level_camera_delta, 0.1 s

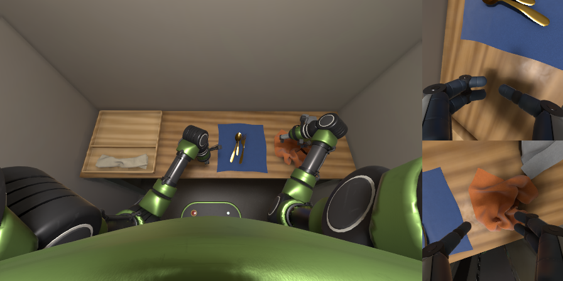R 388 793 344, 14 98 10, 97 -12 -21, 74, tips 0 -46 145, 12 45 147, -12 45 147. L -27 840 330, 8 88 46, 18 45 -88, 18, tips 0 18 130, 12 -17 131, -12 -17 130. Base. Head 0 66. Camera 918, 0 91 41, 100 0 0

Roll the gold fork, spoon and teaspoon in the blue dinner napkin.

R465504506497497504501t500500500i500500500m500500500 L497500490492477492501t500500500i500500500m500500500 B500500500 E500500
